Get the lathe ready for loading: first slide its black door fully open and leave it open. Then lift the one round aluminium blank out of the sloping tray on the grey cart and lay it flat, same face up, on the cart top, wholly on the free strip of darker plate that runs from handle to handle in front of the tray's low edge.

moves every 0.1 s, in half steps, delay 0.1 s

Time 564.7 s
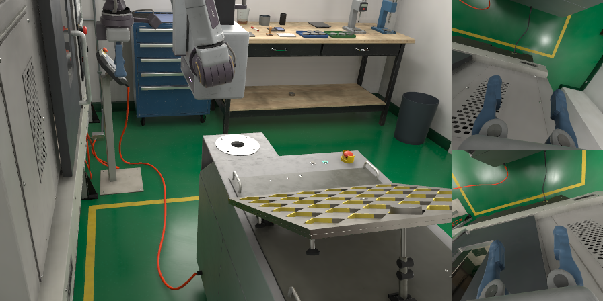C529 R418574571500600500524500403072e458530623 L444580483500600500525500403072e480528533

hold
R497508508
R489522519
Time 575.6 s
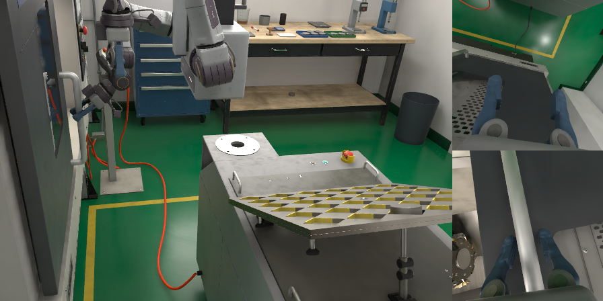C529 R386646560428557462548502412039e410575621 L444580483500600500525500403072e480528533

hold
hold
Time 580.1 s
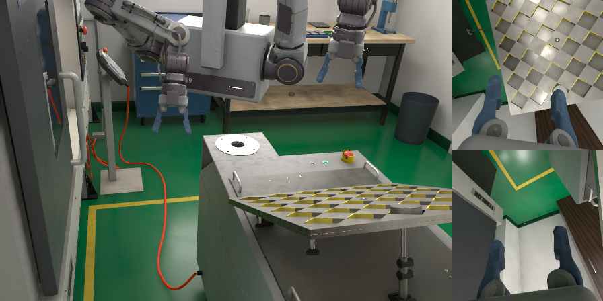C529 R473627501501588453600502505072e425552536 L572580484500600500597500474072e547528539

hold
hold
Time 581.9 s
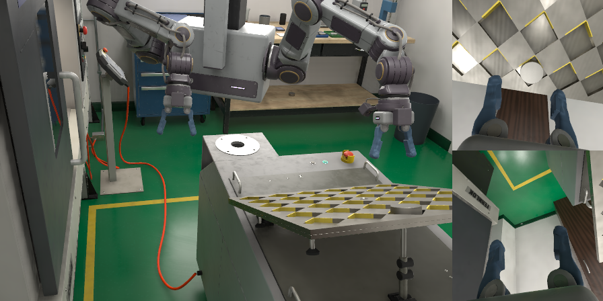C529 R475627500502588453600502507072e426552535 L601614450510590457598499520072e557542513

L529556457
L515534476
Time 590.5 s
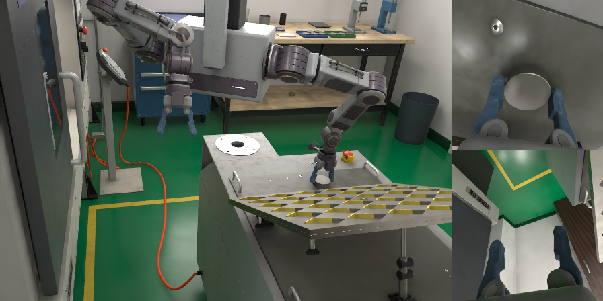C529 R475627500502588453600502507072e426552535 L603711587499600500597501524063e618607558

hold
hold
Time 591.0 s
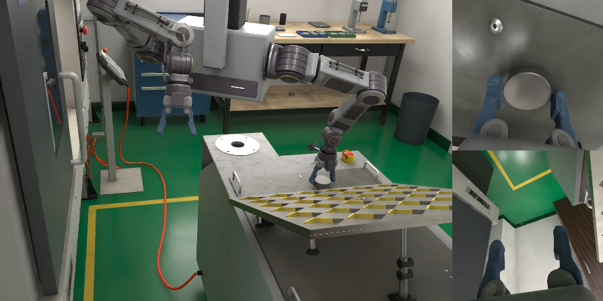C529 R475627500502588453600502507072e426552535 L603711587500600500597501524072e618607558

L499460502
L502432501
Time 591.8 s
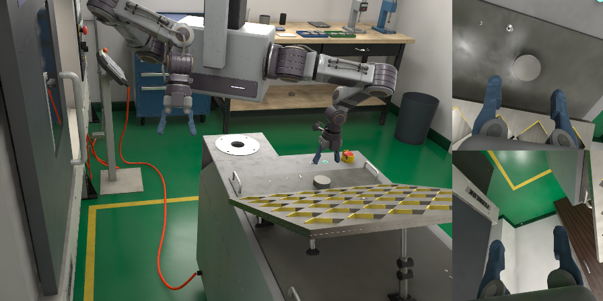C529 R475628500502588453600502507072e426552535 L604687587500600501597500524072e619595545

hold
hold
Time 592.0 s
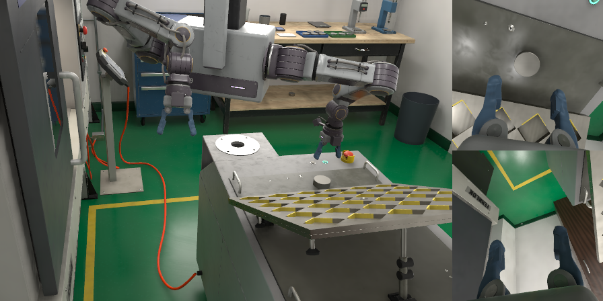C529 R475628500502588453600502507072e426552535 L604684587500600500597500524072e619594545

L500500500
hold
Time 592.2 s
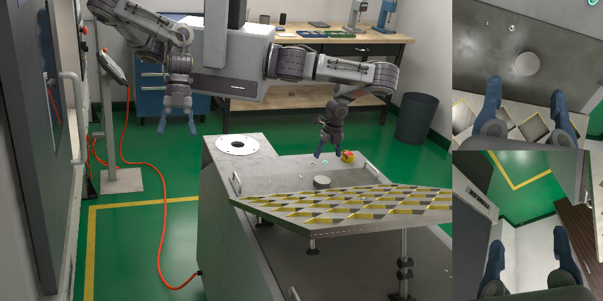C529 R475627500502588453600502507072e426552535 L604684587500600500597500524072e619594545

hold
hold
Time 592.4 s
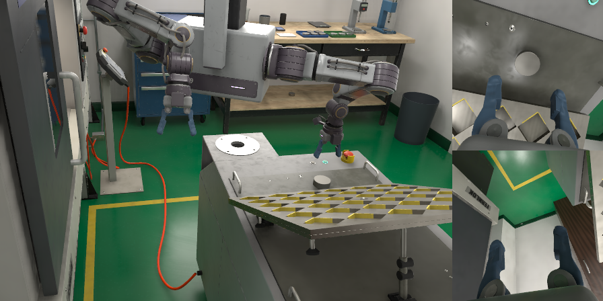C529 R475627500502588453600502507072e426552535 L604684587500600500597500524072e619594545

hold
hold
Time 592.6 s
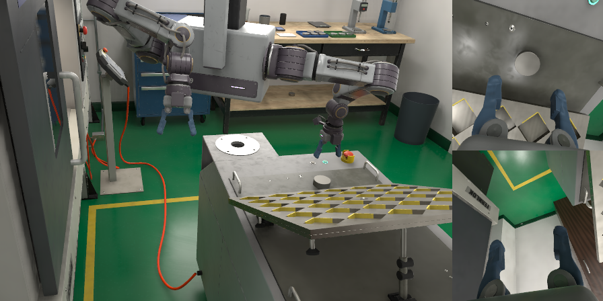C529 R475627500502588453600502507072e426552535 L604684587500600500597500524072e619594545

hold
hold
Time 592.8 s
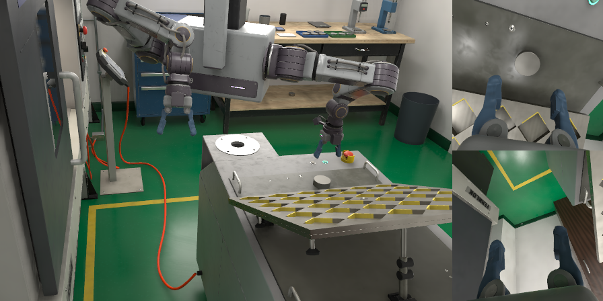C529 R475627500502588453600502507072e426552535 L604684587500600500597500524072e619594545

done
